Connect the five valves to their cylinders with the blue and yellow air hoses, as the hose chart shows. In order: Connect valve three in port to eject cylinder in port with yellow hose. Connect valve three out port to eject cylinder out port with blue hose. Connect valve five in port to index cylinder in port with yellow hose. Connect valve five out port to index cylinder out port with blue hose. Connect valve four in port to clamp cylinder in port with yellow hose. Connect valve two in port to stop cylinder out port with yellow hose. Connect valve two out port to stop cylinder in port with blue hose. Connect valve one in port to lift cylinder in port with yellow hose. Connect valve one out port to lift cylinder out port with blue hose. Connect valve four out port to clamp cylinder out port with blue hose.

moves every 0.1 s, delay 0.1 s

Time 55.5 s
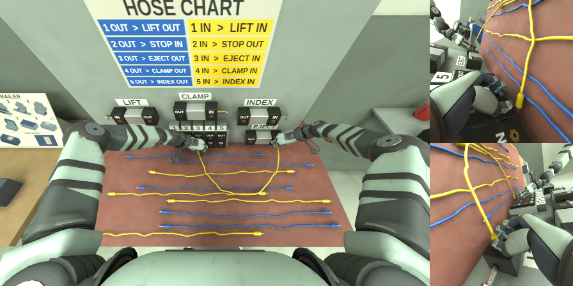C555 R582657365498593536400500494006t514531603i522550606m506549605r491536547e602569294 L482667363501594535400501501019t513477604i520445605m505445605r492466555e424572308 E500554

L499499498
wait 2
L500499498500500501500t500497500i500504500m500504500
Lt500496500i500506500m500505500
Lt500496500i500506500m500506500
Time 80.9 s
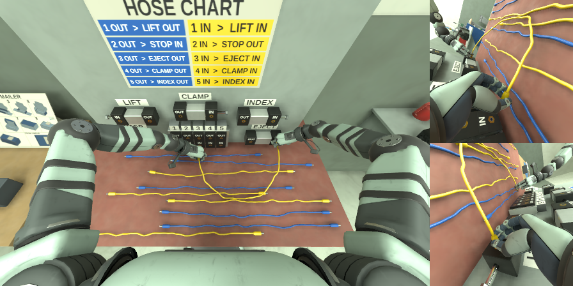C555 R582657365498593536400500494006t514531603i522550605m506549605r491536547e602569294 L481666350500597522400500501008t513470604i520449605m505450605r492464547e420568307 E500554

L500500517500506500500
L500499517499506500500
L500499515
L500499512
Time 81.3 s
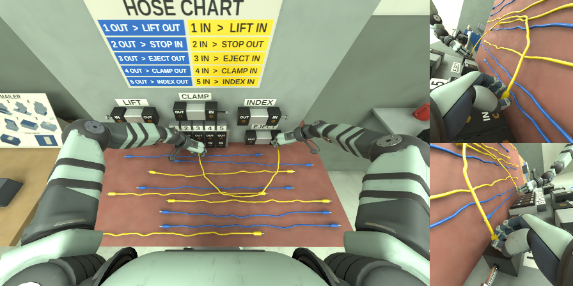C555 R582657365498593536400500494006t514531603i522550605m506549605r491536547e602569294 L482667357502598521400500510008t513470604i520449605m505450605r492464547e426571309 E500554

L500500507
L500501502
L500500500
hold
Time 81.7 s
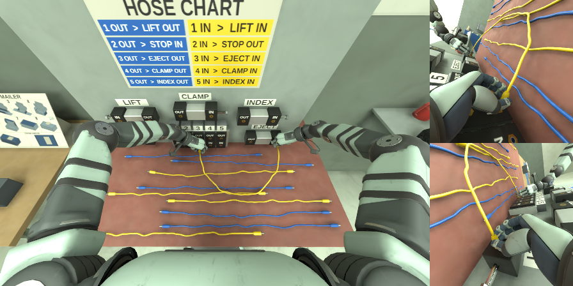C555 R582657364498593536400500494006t514531603i522550605m506549605r491536547e602569294 L482667361502598521401500511008t513470604i520449605m505450605r492464547e429573310 E500554

hold
hold
L499499498501501500500
L499499499
L499500500
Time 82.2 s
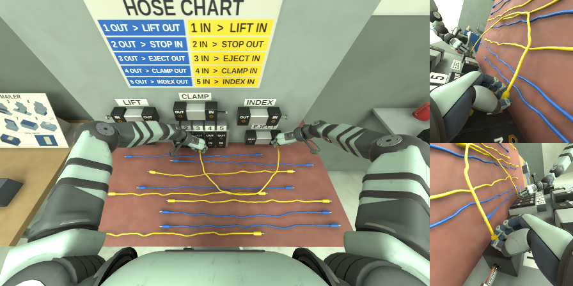C555 R582657364498593536400500494006t514531603i522550605m506549605r491536547e602569294 L482667361502598522401500511008t513470604i520449605m505450605r492464547e429573310 E500554

L500500500t502487495m500507497
L500500500
L500499500
hold
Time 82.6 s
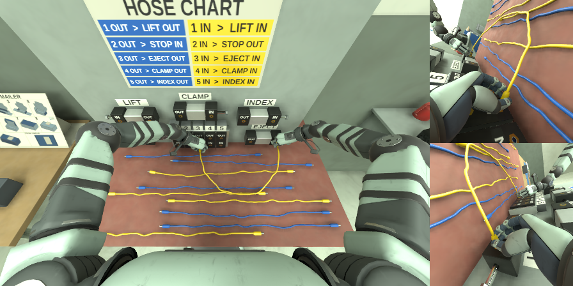C555 R582657364498593536400500494006t514531603i522550605m506549605r491536547e602569294 L482668362502598522401500511008t513470604i520449605m505450604r492464547e429574310 E500554

L499499499
hold
hold
hold
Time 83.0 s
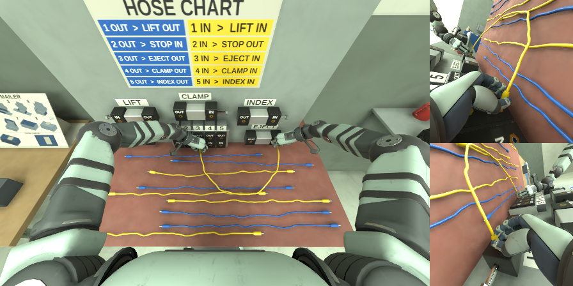C555 R582657365498593536400500494006t514531603i522550605m506549605r491536547e602569294 L482668363502598522401500512008t514470603i520449605m505450604r492464547e430574310 E500554

hold
L497499500t501486495i499508497m500508496
L496499500t501484494i498509497m500509496
L496499501501500500500t501483493i498510496m499510495
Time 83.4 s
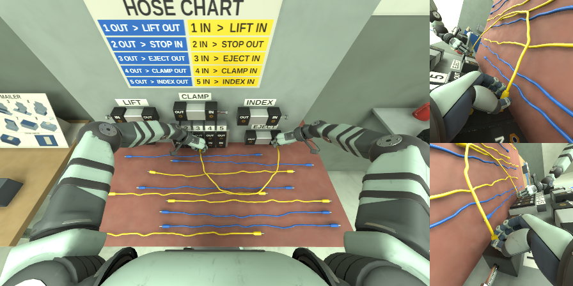C554 R582657365498593536400500494006t514531603i522550605m506549605r491536547e602569294 L482668363502598522401500512007t514469603i520450605m505450604r492464547e430574310 E500554

L496499502t501480491i498511495m499511494
L496499503t502478490i498513495m499513494
L496499504502499500500t502477489m500514493
L496499505503499500500m499514493
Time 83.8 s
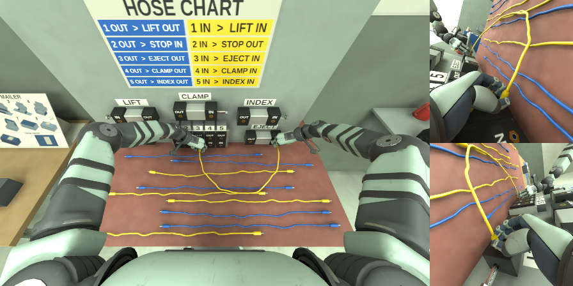C554 R582657365498593536400500494006t514531603i522550605m506549605r491536547e601569294 L481668363502598522401500512006t513468603i520450605m505449604r492464547e430574310 E500554

L497499506504500500500
L497499505
L497498505502499500500
L497498503501499500500
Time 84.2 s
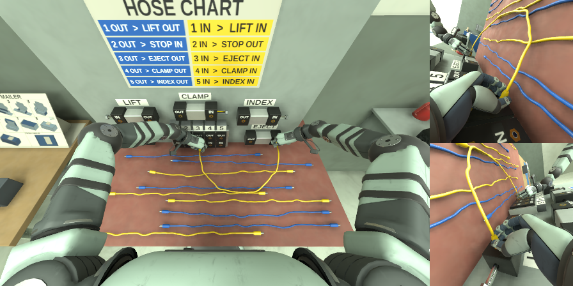C554 R582657365498593536400500494006t514531603i522550605m506549605r491536547e601569295 L481668365503597525401499513006t514468603i521450605m504449604r492464547e430575311 E500554

L497497502499499500500
L497497502
hold
hold
